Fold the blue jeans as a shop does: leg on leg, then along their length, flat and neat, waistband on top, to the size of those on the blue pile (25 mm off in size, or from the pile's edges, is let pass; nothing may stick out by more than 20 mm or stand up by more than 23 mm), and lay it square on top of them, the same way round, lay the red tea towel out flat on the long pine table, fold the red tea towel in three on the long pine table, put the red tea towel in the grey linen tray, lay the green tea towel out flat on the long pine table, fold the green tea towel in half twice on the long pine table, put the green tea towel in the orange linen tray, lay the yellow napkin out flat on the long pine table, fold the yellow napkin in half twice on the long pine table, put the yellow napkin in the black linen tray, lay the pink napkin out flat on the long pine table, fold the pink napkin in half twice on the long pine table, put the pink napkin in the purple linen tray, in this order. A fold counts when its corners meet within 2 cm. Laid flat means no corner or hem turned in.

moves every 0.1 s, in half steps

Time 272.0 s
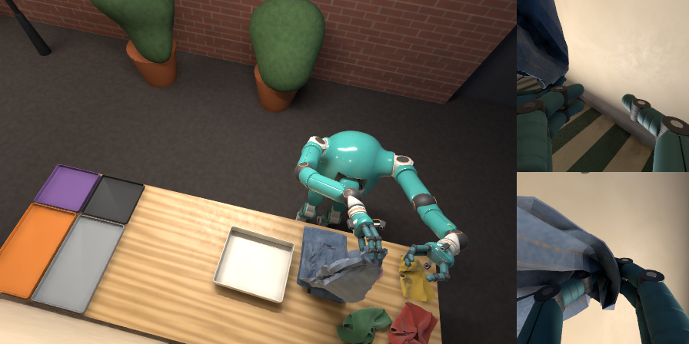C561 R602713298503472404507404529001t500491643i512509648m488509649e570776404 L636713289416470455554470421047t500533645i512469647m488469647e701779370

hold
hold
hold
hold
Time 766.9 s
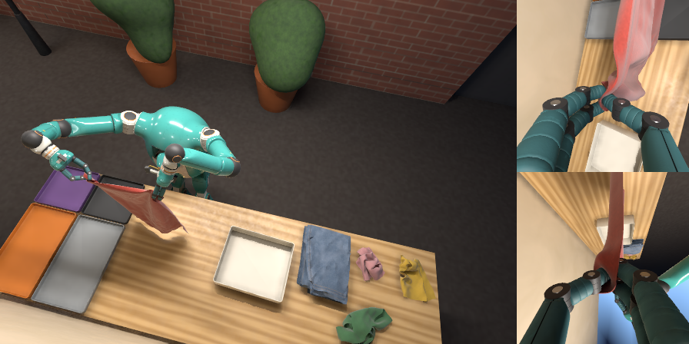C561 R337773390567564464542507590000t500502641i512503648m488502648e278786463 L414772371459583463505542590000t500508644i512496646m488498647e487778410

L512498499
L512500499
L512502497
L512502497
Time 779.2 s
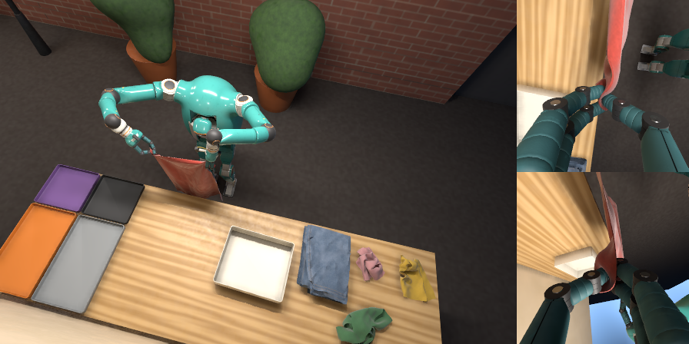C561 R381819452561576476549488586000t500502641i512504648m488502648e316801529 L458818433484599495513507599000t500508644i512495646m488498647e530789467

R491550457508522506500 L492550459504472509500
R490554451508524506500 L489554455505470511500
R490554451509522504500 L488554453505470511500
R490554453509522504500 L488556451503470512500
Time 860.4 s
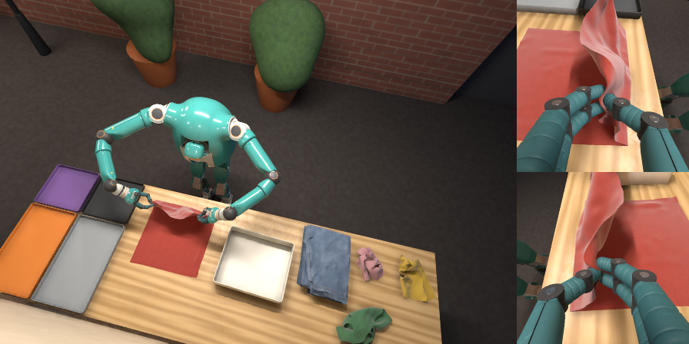C561 R371881404572567484478500403000t500491645i512500646m488503647e306835485 L443881388428567516522500598000t500508645i512495647m488496647e541837429

hold
hold
hold
hold
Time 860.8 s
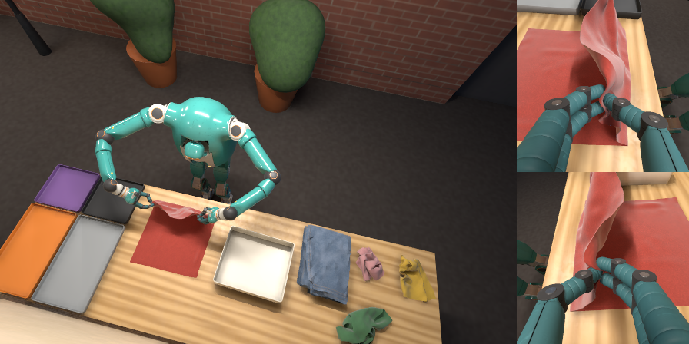C561 R371881405572567483478500403000t500491645i512500646m488503647e306835485 L443881388428567516522500598000t500508645i512495647m488496647e540837429

hold
hold
hold
hold
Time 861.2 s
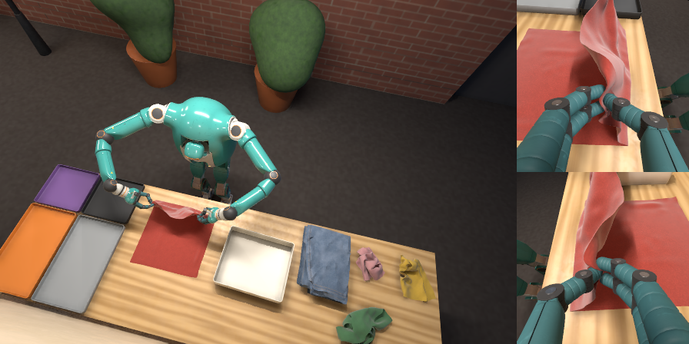C561 R371881405572567483478500403000t500491645i512500646m488503647e306835485 L443881388428567516522500598000t500508645i512495647m488496647e540837429

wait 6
R500502498502502501500 L500502498501498498500
R499504494505504503500 L501504494503496495500
R499510488507508504500 L500510490504494493500
R499514486510510506500 L501516485506490490500
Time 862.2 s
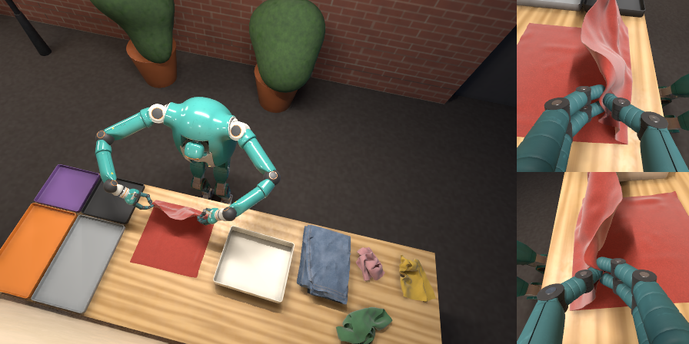C561 R370882403570569483475503403000t500491645i512500646m488503647e307834484 L443882387429569516519497598000t500508645i512495647m488496647e539836428

R499520486514512509500 L500518482509488486500
R501524485517516510500 L499520480510486483500
R500524484517516510500 L499522480510484483500
R500524482517516510500 L502524481510484483500
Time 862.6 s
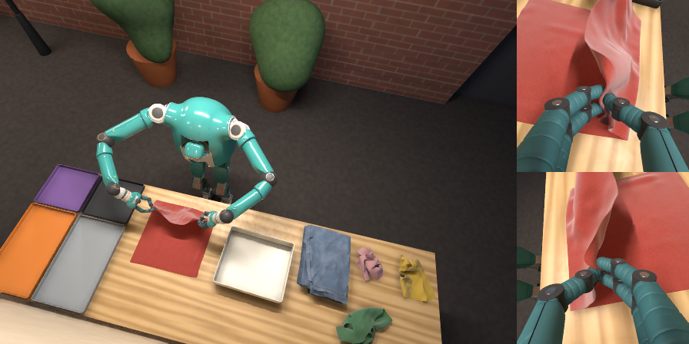C561 R370887400564576485464512407000t500491645i512500646m488503647e309833479 L444887383436576514508488599000t500508645i512495647m488496647e535835425

R498524484517516510500 L500524482510484483500
R497526486515516511500 L498528484508484484500
R495526487513518511500 L499526486507484484500
R499526486513518513500 L497526488506484482500
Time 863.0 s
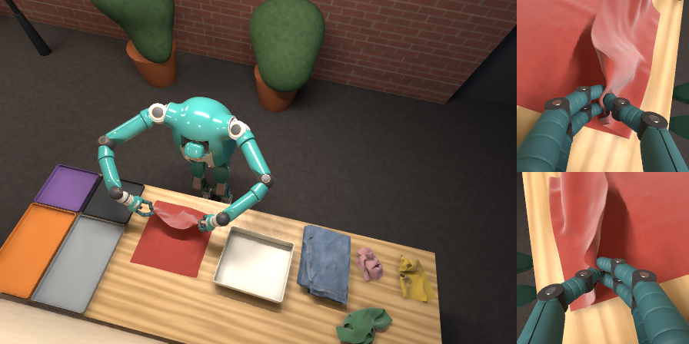C561 R369893397556582486452519414000t500491645i512500646m488503647e312833474 L444893379444582513495481598000t500508645i512495647m488497647e530834422

R497526486513516513500 L497526486506484482500
R497526488513516513500 L497528486506482482500
R498528490511518514500 L497526486504482483500
R500528490511518514500 L496524491504484483500
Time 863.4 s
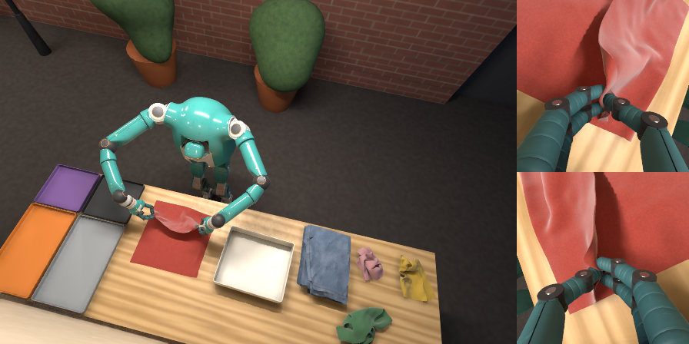C561 R369899394545588488439521423000t500491645i512500646m488503647e316832469 L443899376454588510480479596000t500508645i512495647m488497647e525834420

R500524492511516512500 L498524492505486485500
R501520494509512510500 L498520492503488487500
R501514494506508509500 L498514492502490489500
R501510496505506505500 L497508497503494493500
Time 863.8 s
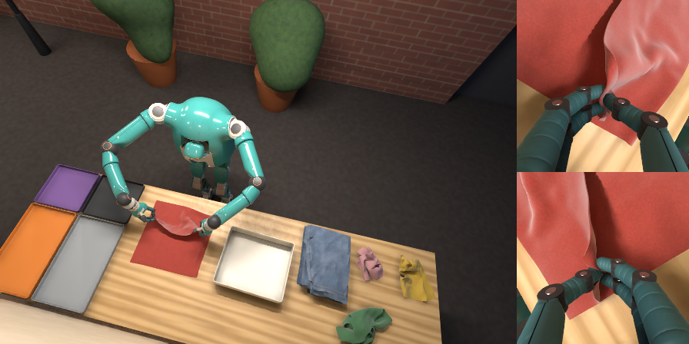C561 R369903392537592491431521431000t500491645i512500646m488503647e319832465 L443903374462592509469479593000t500508645i512495647m488497647e520834418

hold
R500502500 L500502500500498498500
hold
L500500500500500500500
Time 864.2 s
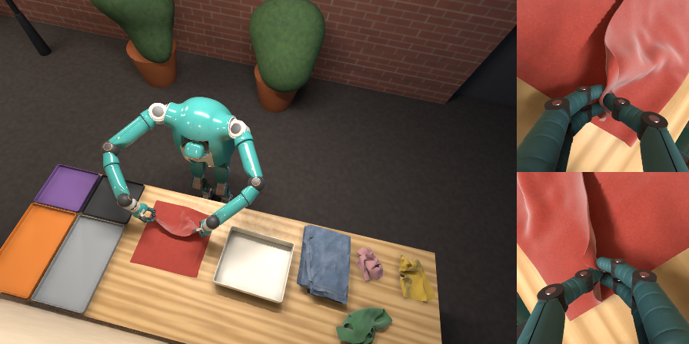C561 R369904392537593491430521432000t500491645i512500646m488502647e320832465 L443903374464593508467479592000t500508645i512495647m488497647e519833417

hold
R500500502
R501492506 L501492506500502502500
R501480512498498499500 L505482511499504504500
R503464520497494497500 L508468519499504504500
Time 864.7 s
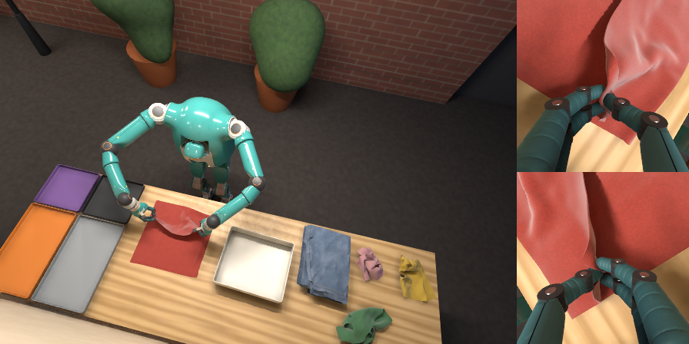C561 R369902393537592491430521432000t500491645i512500646m488502647e319831466 L443902375462592509469478592000t500508645i512495647m488497647e521833418

R507458529497492495500 L510458526499506506500
R508456533496492493500 L509456531499508506500
R506458534496494493500 L510462535499508506500
R506462535495494495500e476474530 L509464537497508507500
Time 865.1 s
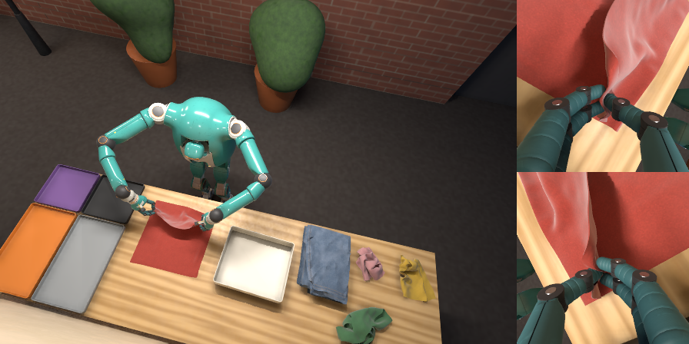C561 R370893400542590490435522427000t500491645i512500646m488502647e313827472 L445893382459591510474478594000t500508645i512495647m488497647e528829421

R507466539495492495500 L509466539498506509500
R508470543497492495500 L508470543500506508500
R509478545497494495500 L511476545499508506500e535480516
R511478547497494495500 L511478549499508506500
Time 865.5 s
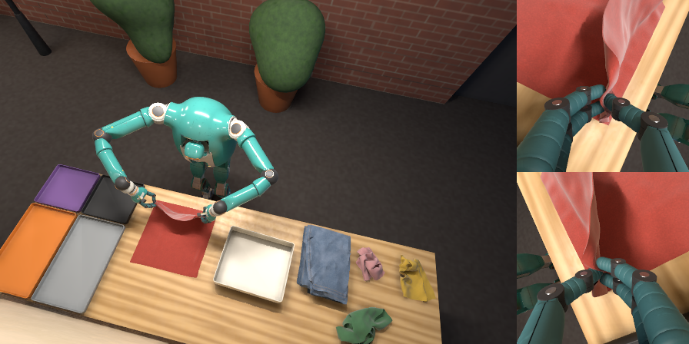C561 R372886409545589489439521423000t500491645i512500646m488502647e308823479 L447886391455588510480479596000t500508645i512495647m488497647e536825425

R513480548497492495500 L510480549499506506500
R511480538497494495500 L507484539499506506500
R507490529497496497500 L506492527499504504500
L503498514
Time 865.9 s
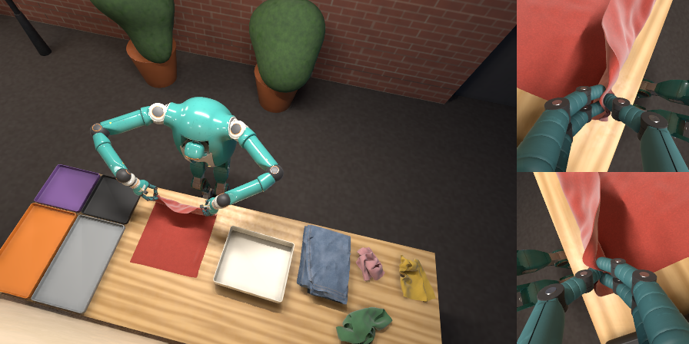C561 R374883418548587488443521420000t500491645i512500646m488502647e304821486 L449883400451587511485479597000t500508645i512495647m488497647e542823429

R501500504 L501500504
R500500500
hold
hold
hold
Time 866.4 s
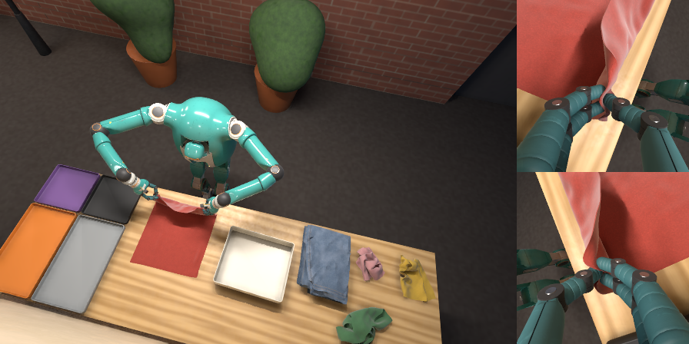C561 R374883418549587489444521420000t500491645i512500646m488502647e304820486 L449883400451587511485479597000t500508645i512495647m488497647e543823429

hold
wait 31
R501490504500498498500 L501492506500502500500
R500482510 L505482513499502502500
R501474522498496499500 L507472521499504504500
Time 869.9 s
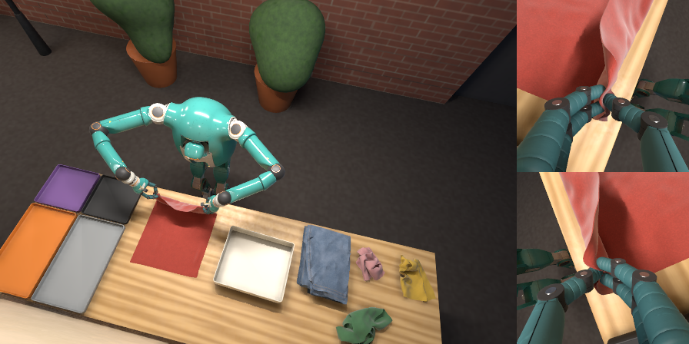C561 R375880420549586489445521419000t500491645i512500646m488502647e304820487 L450880402450586511486479597000t500508645i512495647m488497647e544822430

R503470532495496497500 L511470528499506504500
R506478535495494497500 L510478533497506505500
R506490535497494497500 L509488537499504504500
R510498541497496497500 L510496543499504504500
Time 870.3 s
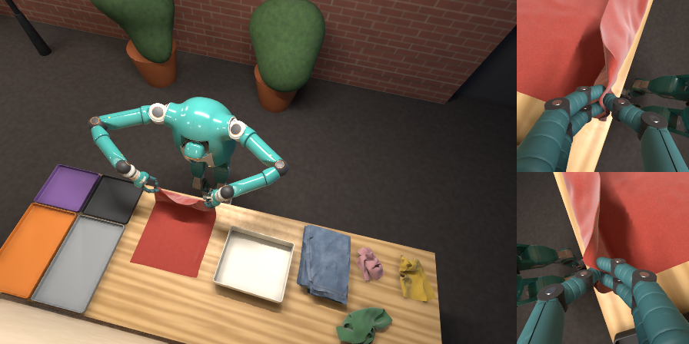C561 R376876428552585488448520417000t500491645i512500646m488503647e301817493 L452876409448585512491480598000t500508645i512495647m488497647e548819434

R511500549497496495500e490484535 L513500546499504504500
R511504545e491486533 L512506544499504506500
R506510535499498496500 L508510535
R503520522 L505520521500502502500
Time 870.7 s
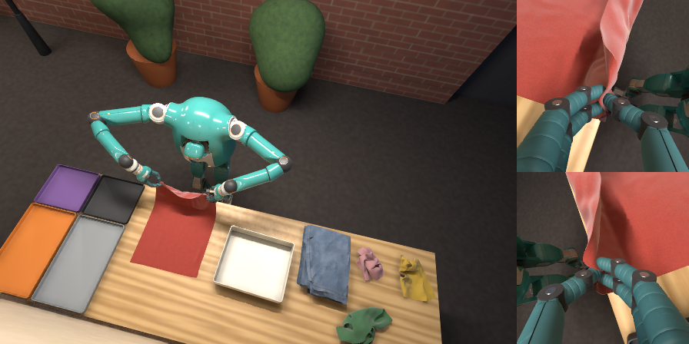C561 R378878436554583487450519415000t500491645i512500646m488502647e300815500 L454878418446583512493481598000t500508645i512495647m488497647e553818439

R503534512500498498500 L503532514
R501534504 L501530506
R500526500 L503524503
R500516498 L502514501
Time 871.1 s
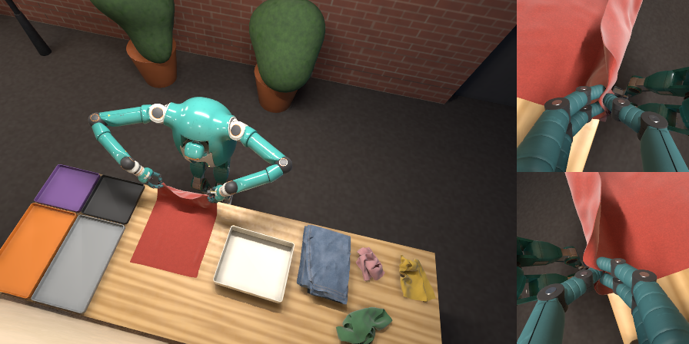C561 R378884437555583487451520415000t500491645i512500646m488502647e299818501 L454884419446583513494480598000t500508645i512495647m488497647e554820439

hold
hold
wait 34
R498500492500500502500 L498500492
R496498484500502502500 L496500484
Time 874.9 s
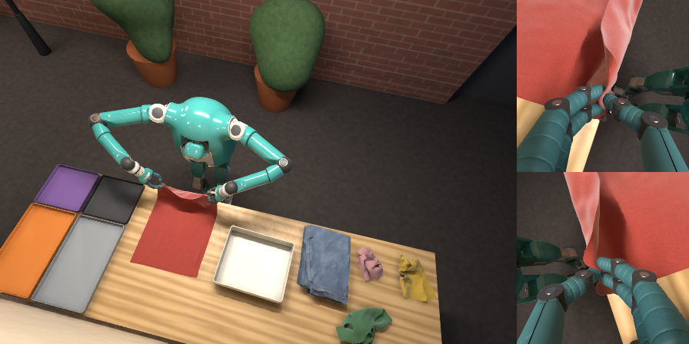C561 R378884437554583487451519415000t500491645i512500646m488502647e299818500 L454884419446583513494481598000t500508645i512496647m488497647e554821439

R494498475502502501500 L492500473500498498500
R492498465503502503500 L489500463501496496500
R489498455503504503500 L489502453501496496500e474502475
R490500449503506503500 L488504447501496494500
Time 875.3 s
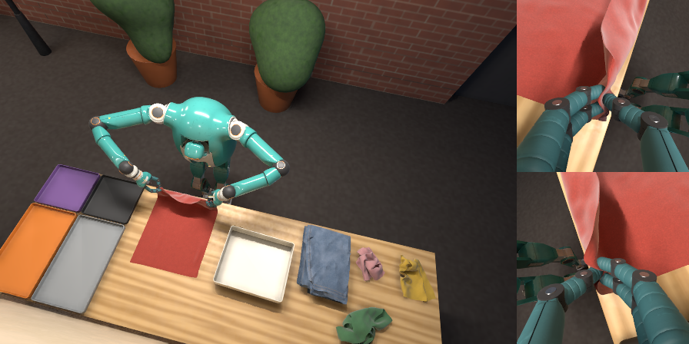C561 R376884429553584488449520416000t500491645i512500646m488502647e301820495 L452884411447584513491480598000t500508645i512495647m488497647e550822435

R490504447503506505500 L488508447501494494500
R490510449506506507500 L488512449503492493500
R490514449506508507500 L488514449503492493500
R488518449505508505500 L487518452502492491500
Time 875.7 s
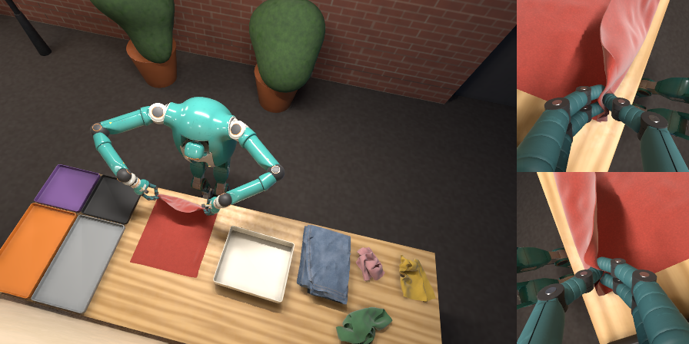C561 R374886418548587489444521420000t500491645i512500646m488503647e305822486 L450886400451586512486479597000t500508645i512495647m488497647e543824429

R487524452505508505500e519508460 L487522452502492491500
R489528453505510505500 L487524454503490493500
R489532453506510507500 L489528455503490493500
R490536457506510507500 L490532457502490491500
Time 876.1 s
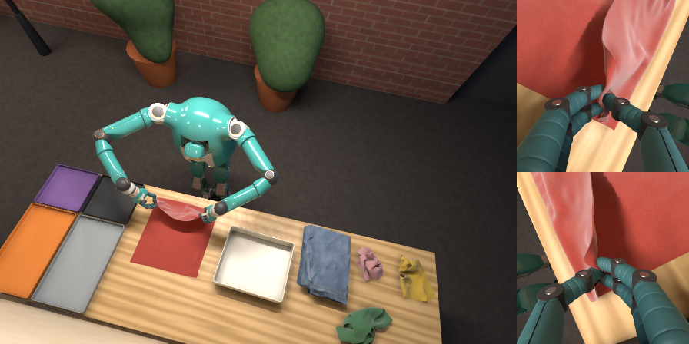C561 R371892408544589490438522425000t500491645i512500646m488503647e309825477 L447892390455589511478477595000t500508645i512495647m488497647e535828424

R493538461506510507500 L491536461502490491500
R494540465506512507500 L492538465502488491500
R493538471506510507500 L495538468502490491500
R493534477504508507500 L494534475500492492500
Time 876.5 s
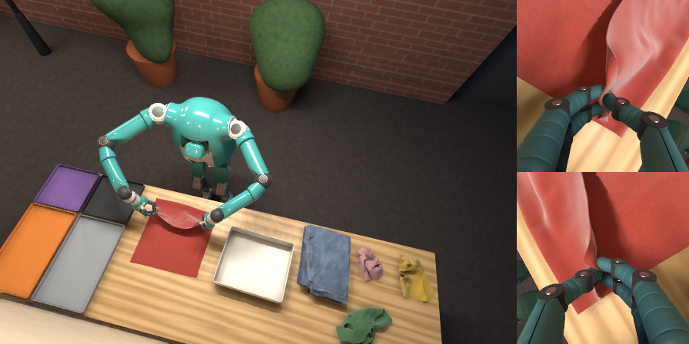C561 R369900400540591491432523431000t500491645i512500646m488503647e314829470 L446900382461591510470477592000t500508645i512495647m488497647e527832420

R494524483503506505500 L496524482501494494500
R498516490503504503500 L498514490499496496500
R501508496500502502500 L499508496500498498500
hold
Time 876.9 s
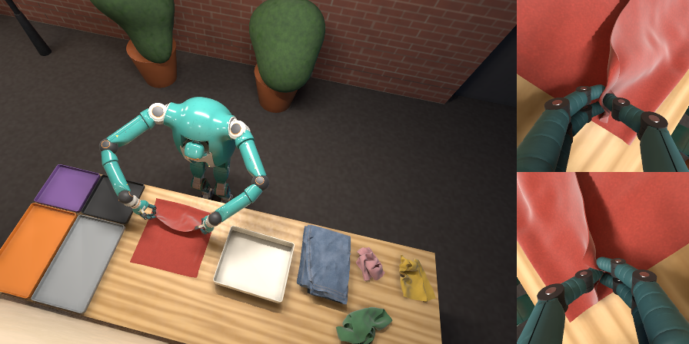C561 R369904397537593492429522433000t500491645i512500646m488503647e317831468 L445904379463593509466478591000t500508645i512495647m488497647e524833419

L500500500
hold
hold
R500502498502502501500 L500502498500498498500
R499504496503502503500 L497506497501498496500
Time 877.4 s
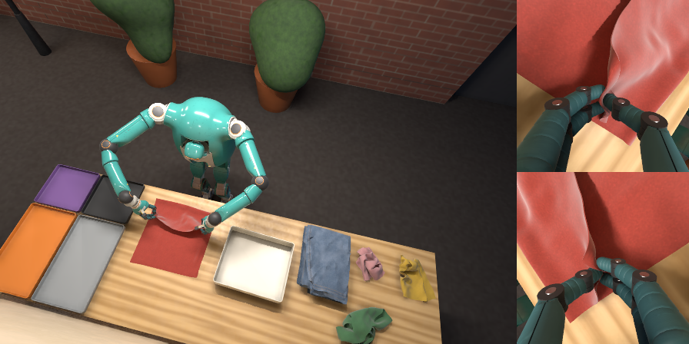C561 R369905397536593492428522434000t500491645i512500646m488503647e317831467 L445904379464593508465478591000t500508645i512495647m488497647e523833419

R500508492506504507500 L496510493502496491500
R500514490506504509500 L496510491504496489500
R497514488509504510500 L496510493503496487500
R500514490509506510500 L497514495503494487500
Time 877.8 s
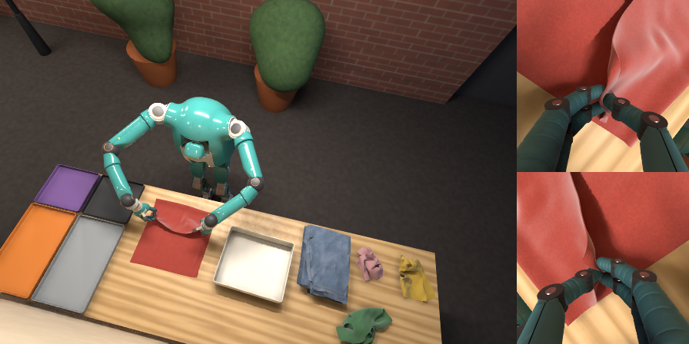C561 R368907395529596496425521438000t500491645i512500646m488502647e321831464 L444907377472595510461479589000t500508645i512495647m488497647e518833417

R500512490508506508500 L499514494501494487500
R498512492508504508500 L498512492502496489500
R499510494507504511500 L496510491504496489500
R497510495507506511500 L496512493503494487500
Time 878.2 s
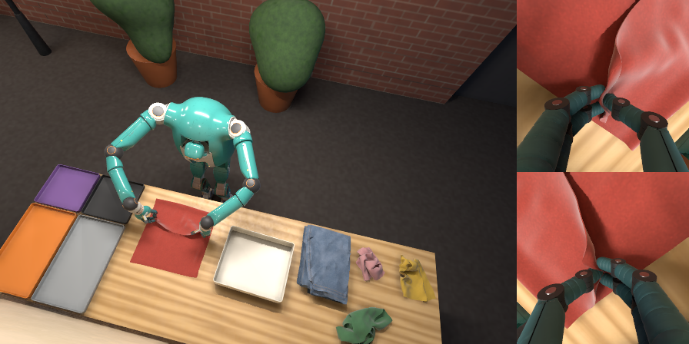C561 R368910393522597501421518442000t500491645i512500646m488502647e325832459 L444910376480597511456481587000t500508645i512495647m488497647e512834416

R499510494507506511500 L496512493501494487500
R499510494507504511500 L499512494501496487500
R501506496506502507500 L499510496502498489500
R498506499503502505500 L499506496501498494500
